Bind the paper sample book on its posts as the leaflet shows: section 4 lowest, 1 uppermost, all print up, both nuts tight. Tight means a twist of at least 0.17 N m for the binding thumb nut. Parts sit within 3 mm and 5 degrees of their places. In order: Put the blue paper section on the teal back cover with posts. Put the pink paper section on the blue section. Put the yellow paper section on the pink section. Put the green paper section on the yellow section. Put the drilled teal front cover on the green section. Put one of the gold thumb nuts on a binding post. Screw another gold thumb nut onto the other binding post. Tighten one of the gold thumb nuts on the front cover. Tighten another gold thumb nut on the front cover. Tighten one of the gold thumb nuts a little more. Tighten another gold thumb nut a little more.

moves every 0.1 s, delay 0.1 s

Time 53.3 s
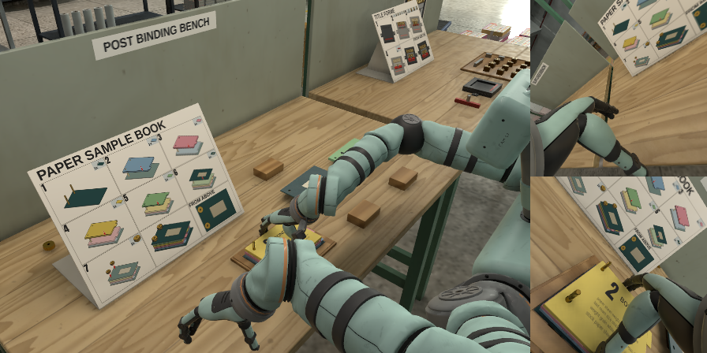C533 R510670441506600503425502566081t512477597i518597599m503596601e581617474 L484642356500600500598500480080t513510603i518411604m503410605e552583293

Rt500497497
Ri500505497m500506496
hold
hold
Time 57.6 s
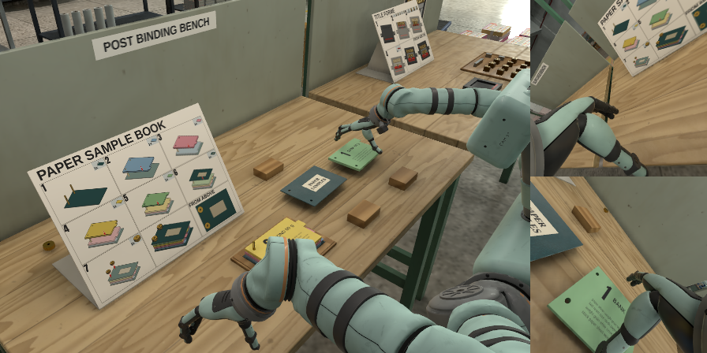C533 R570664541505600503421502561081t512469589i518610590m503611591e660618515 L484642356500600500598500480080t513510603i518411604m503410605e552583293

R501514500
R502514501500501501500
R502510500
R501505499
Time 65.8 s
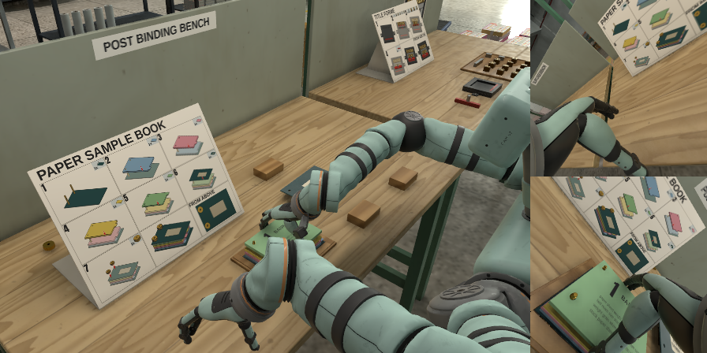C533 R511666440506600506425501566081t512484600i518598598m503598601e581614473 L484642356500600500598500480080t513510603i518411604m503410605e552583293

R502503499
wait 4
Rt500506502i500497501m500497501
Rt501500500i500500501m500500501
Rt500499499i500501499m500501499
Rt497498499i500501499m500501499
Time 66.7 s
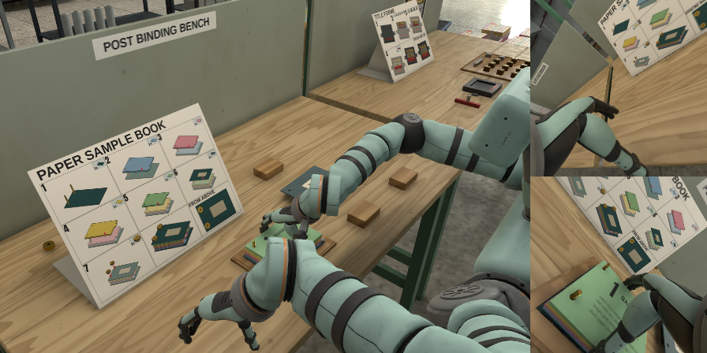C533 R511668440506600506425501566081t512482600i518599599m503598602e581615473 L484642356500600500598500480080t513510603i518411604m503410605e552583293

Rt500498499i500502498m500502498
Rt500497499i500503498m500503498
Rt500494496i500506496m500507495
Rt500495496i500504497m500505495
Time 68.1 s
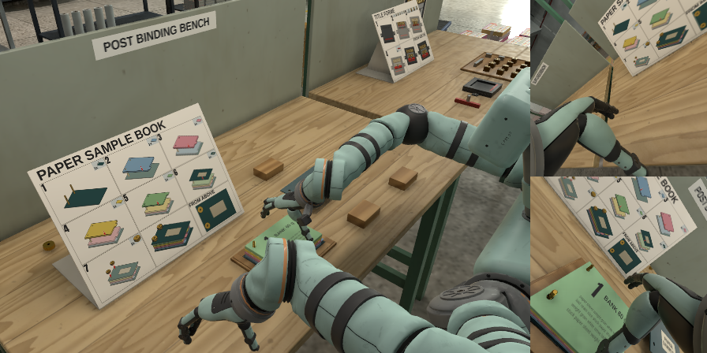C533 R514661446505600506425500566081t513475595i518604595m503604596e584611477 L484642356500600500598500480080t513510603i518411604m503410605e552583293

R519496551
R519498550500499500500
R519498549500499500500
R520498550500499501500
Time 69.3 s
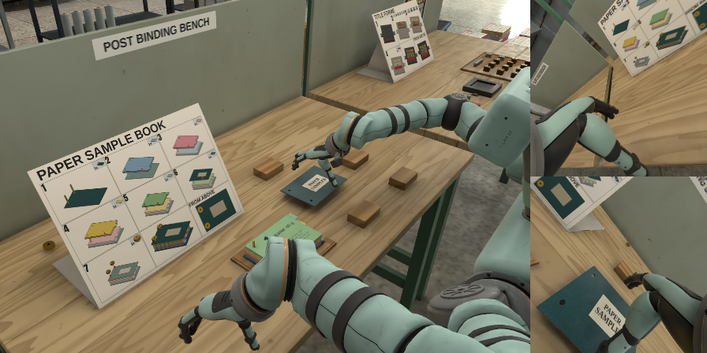C533 R534664501502600505422498563081t513475595i518604595m503604596e621619510 L484642356500600500598500480080t513510603i518411604m503410605e552583293

hold
R501499500
hold
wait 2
R502506500
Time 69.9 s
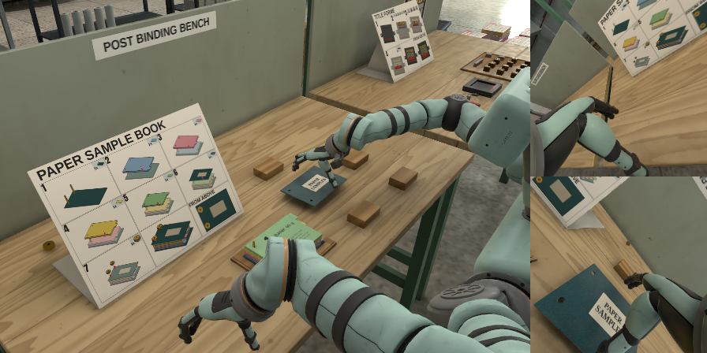C533 R534665501502600505422498563081t513475595i518604595m503604596e622620511 L484642356500600500598500480080t513510603i518411604m503410605e552583293

R502514501
R502514501500500501500
R502509501
R502504500
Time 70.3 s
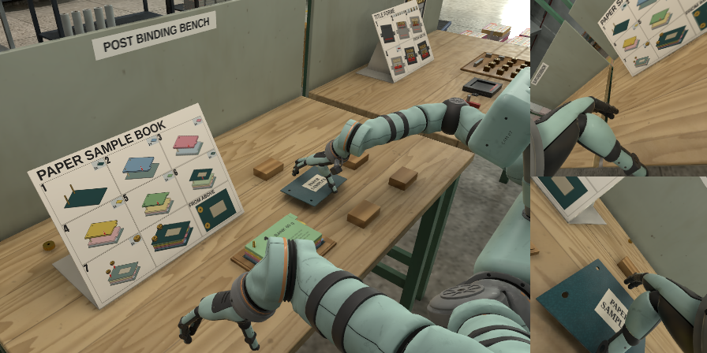C533 R534670501502600506422498563081t513475595i518604595m503604596e622623511 L484642356500600500598500480080t513510603i518411604m503410605e552583293

R501500500
hold
hold
R501499499t500501501i500498502m500497502
R501500499t500504502i500496503m500495503
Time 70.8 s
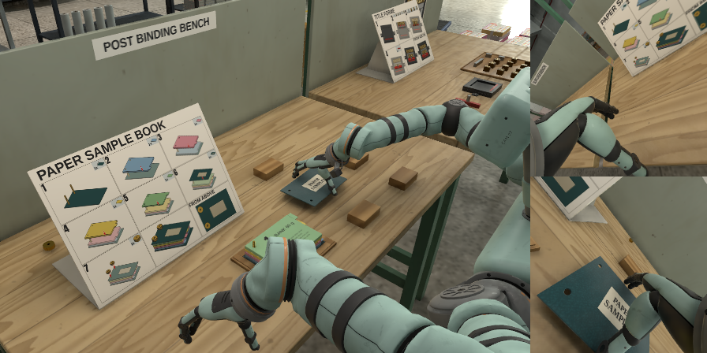C533 R534672502502600506422498563081t513475595i518604595m503604596e622624511 L484642356500600500598500480080t513510603i518411604m503410605e552583293

Rt500504502i500495503m500495503
R501499500t500502502m500498502
Rt500501501i500498501m500500499
Rm500500499
R501498500t500503501i500497501m500499500
R501497500i500497502m500498501
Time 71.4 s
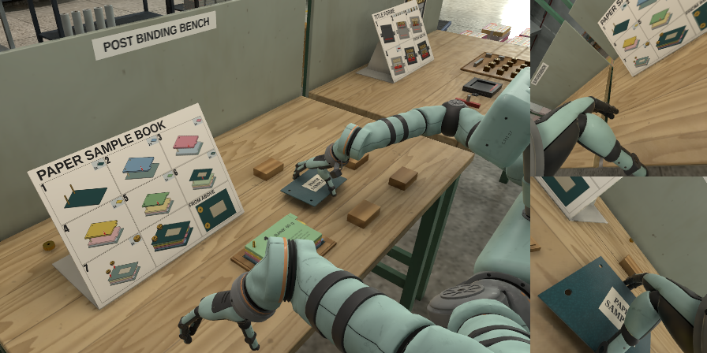C533 R534672501502600506422498563081t513477596i518601597m503601598e622624511 L484642356500600500598500480080t513510603i518411604m503410605e552583293

R501496500
R501495500
Rt500503501m500499501
hold
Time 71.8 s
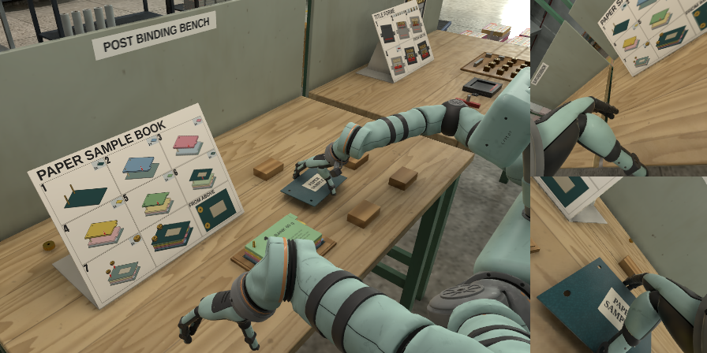C533 R534671501502600505422498563081t513478596i518600598m503600598e622623511 L484642356500600500598500480080t513510603i518411604m503410605e552583293

hold
hold
hold
R502492499
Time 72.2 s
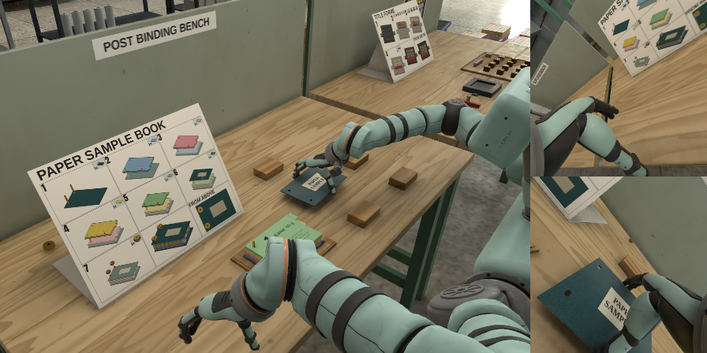C533 R534671501502600506422498563081t513479596i518600598m503601599e622623511 L484642356500600500598500480080t513510603i518411604m503410605e552583293

R502485499
R500478496
R498475491
R494478477
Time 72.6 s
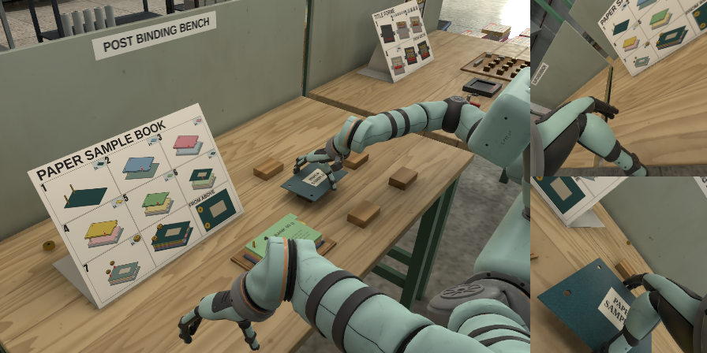C533 R534666501501600506422498563081t513479597i518600598m503601599e622620511 L484642356500600500598500480080t513510603i518411604m503410605e552583293

R489485462499500500500
R486493454499501500500
R486498451
R486499449500501500500
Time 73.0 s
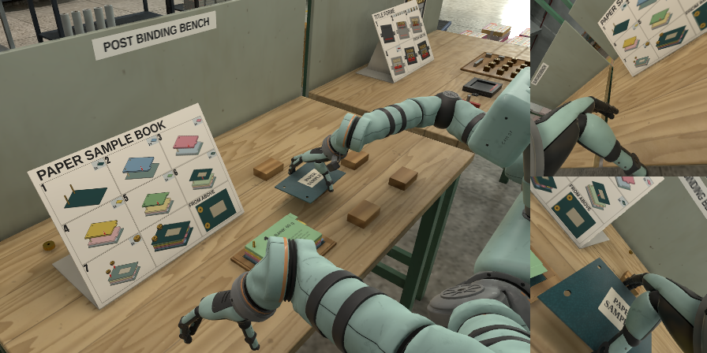C533 R529659486501600505423498564081t513479597i518600598m503601599e612616506 L484642356500600500598500480080t513510603i518411604m503410605e552583293

R486499449
R486499451
R487499453499501501500
R489499460
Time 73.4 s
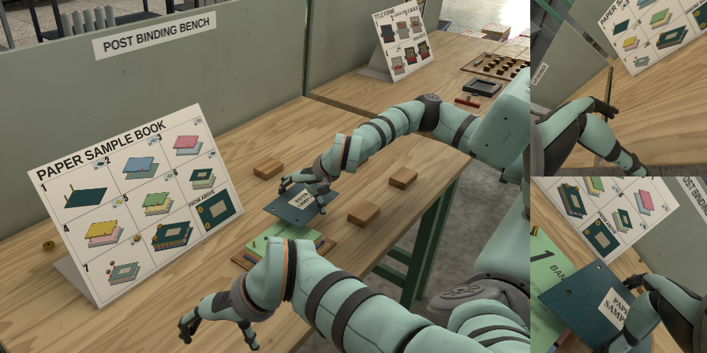C533 R522660464502600505423498564081t513479597i518600598m503601599e597613494 L484642356500600500598500480080t513510603i518411604m503410605e552583293

R492499468
R495499476
R497499484
R499498492
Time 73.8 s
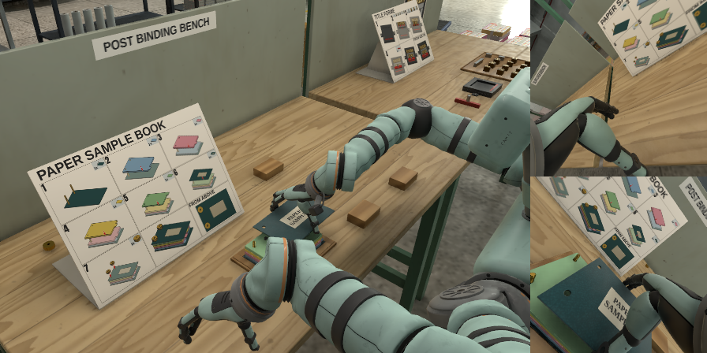C533 R517660450501600504424498565081t513479597i518600598m503601599e588612484 L484642356500600500598500480080t513510603i518411604m503410605e552583293

hold
hold
hold
R501498500500501500500
hold
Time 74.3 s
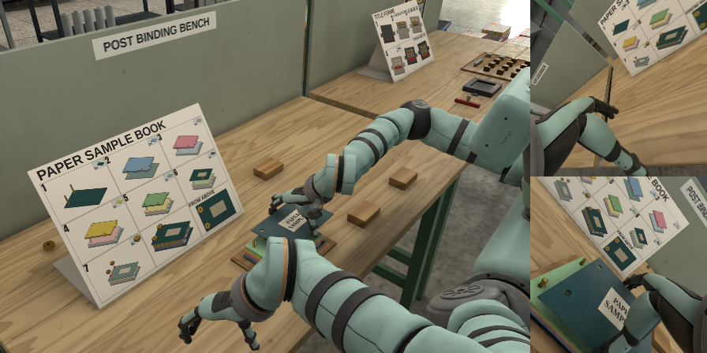C533 R516660447501600504424498565081t513479597i518600598m503601599e587611483 L484642356500600500598500480080t513510603i518411604m503410605e552583293

Rt499502502
hold
R501499500
R497500494500500501500
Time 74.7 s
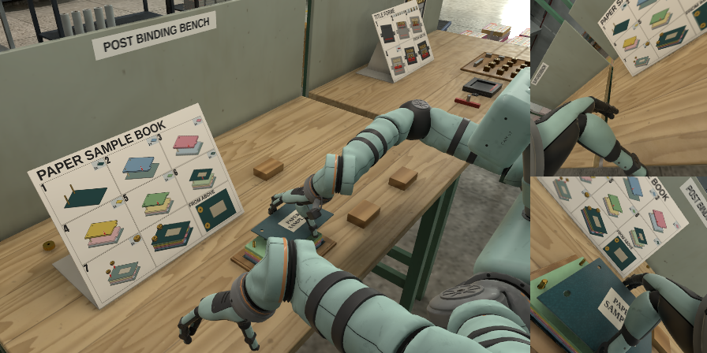C533 R516660447501600504425498566081t512478597i518600598m503601599e587611482 L484642356500600500598500480080t513510603i518411604m503410605e552583293

R493501488500500502500
R492501487500500503500
R494501490
R497502495
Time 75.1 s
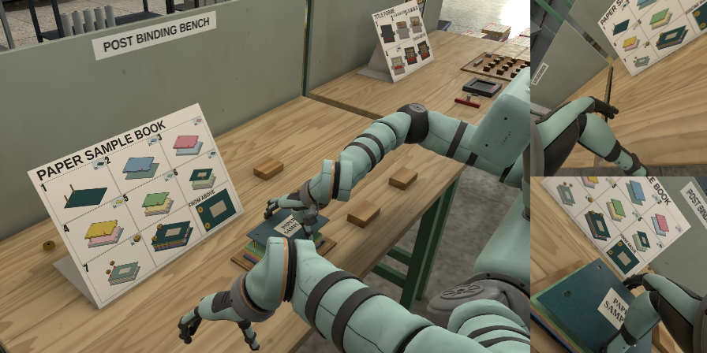C533 R513661443499600504425497566081t512478597i518600598m503601599e585612479 L484642356500600500598500480080t513510603i518411604m503410605e552583293

R500503499500500501500
R502503500
R502503500
R501504500
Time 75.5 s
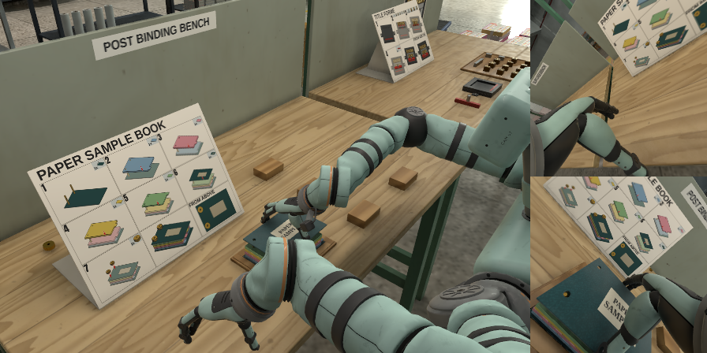C533 R512663441498600504425496566081t512478597i518600598m503601599e584614477 L484642356500600500598500480080t513510603i518411604m503410605e552583293

R501504500t501503501
hold
hold
hold
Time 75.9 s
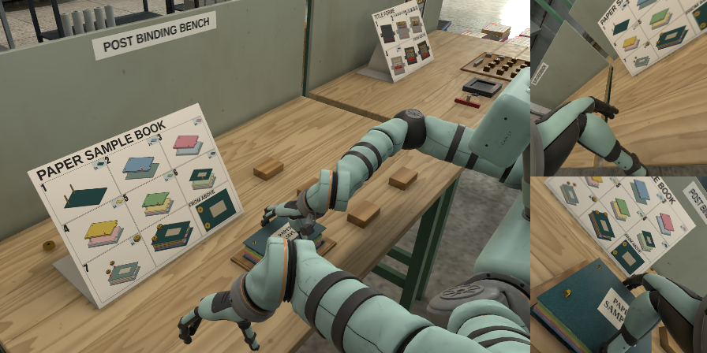C533 R512665441498600504425496566081t513478597i518600598m503601599e584615477 L484642356500600500598500480080t513510603i518411604m503410605e552583293

hold
hold
R502502499501500500500
R502504499501500499500
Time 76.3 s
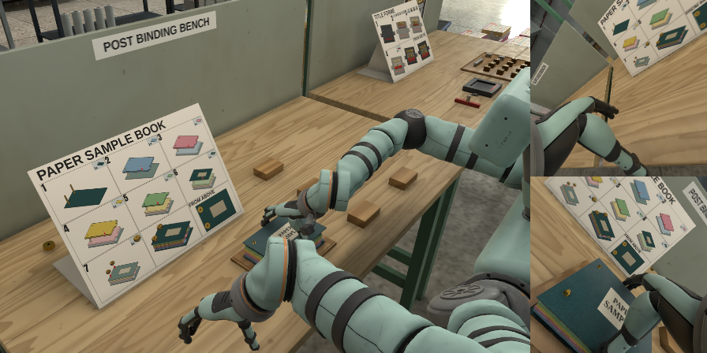C533 R512665441498600504425496566081t513478597i518600598m503601599e584615477 L484642356500600500598500480080t513510603i518411604m503410605e552583293

R501502500
R501500500
hold
hold
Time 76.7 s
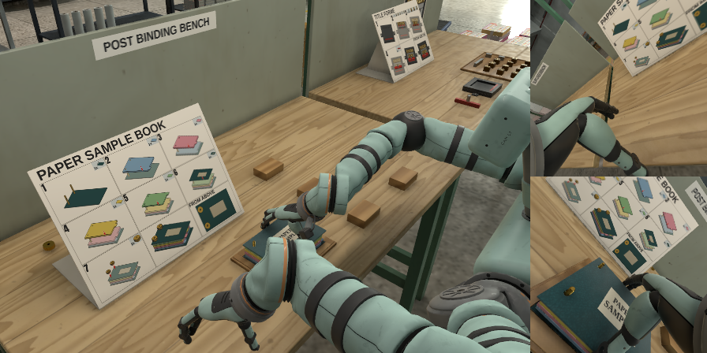C533 R512667441499600505425496566081t513478597i518600598m503601599e583616477 L484642356500600500598500480080t513510603i518411604m503410605e552583293

hold
Rt500502500i500499500
Rt499500500i500500501m500500501
Rt500499499i500501499m500501499
Rt500497498i500501499m500502498
Rt500496498i500502498m500502498
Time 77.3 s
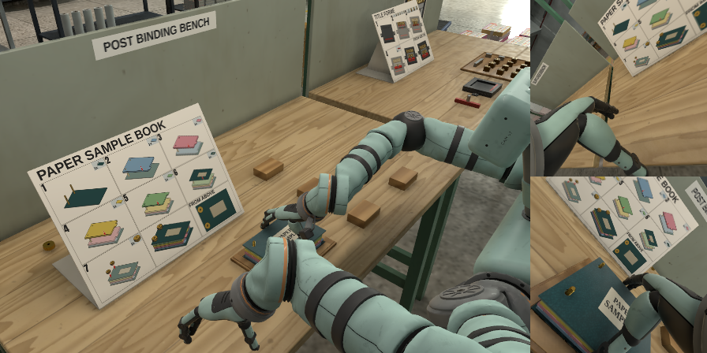C533 R512667441499600505425496566081t513478597i518602597m503602599e583616477 L484642356500600500598500480080t513510603i518411604m503410605e552583293

Rt500496498i500503498m500503498
Rt500495497i500505496m500504497
Rt500497497m500504497
Ri500502498m500502498
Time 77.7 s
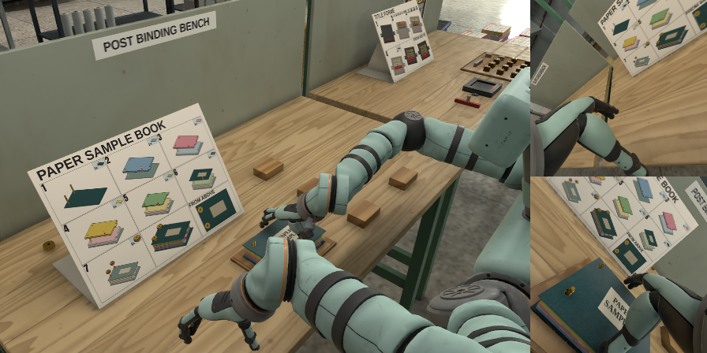C533 R512667441499600505425496566081t513475595i518604595m503604597e583616477 L484642356500600500598500480080t513510603i518411604m503410605e552583293

hold
hold
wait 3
R502494500
R502486500
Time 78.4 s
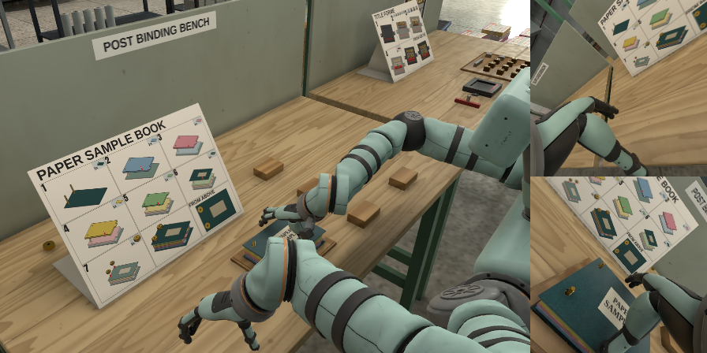C533 R512667441499600505425496566081t513472592i518607593m503607594e583616477 L484642356500600500598500480080t513510603i518411604m503410605e552583293

R501481500
R501480500
R502485500
hold
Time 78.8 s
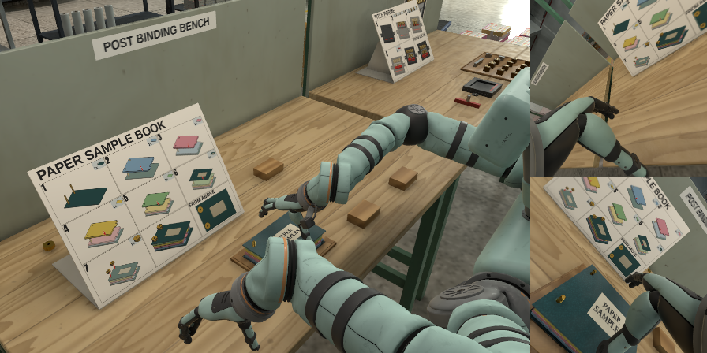C533 R512660441499600505425496566081t513472592i518607593m503607594e584612477 L484642356500600500598500480080t513510603i518411604m503410605e552583293

hold
hold
Rt500500501i500499501m500499500
R501498500t500504504i498495504m500487503
Rt502509507i497489508m500452499
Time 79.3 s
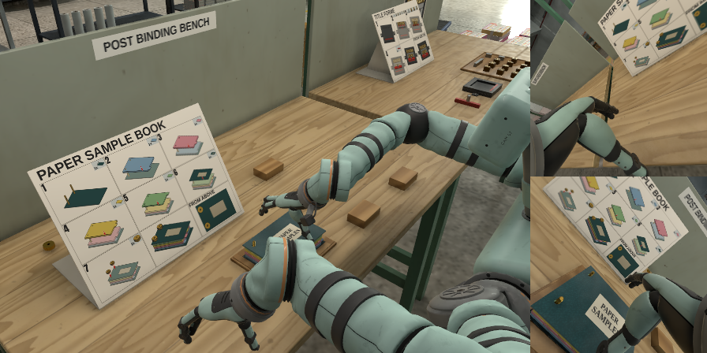C533 R512659441499600505425496566081t513472593i518606593m503606594e584611477 L484642356500600500598500480080t513510603i518411604m503410605e552583293

Rt502513509i496485510m501439481
Rt501513507i497487507m502449465
hold
Rt498505502
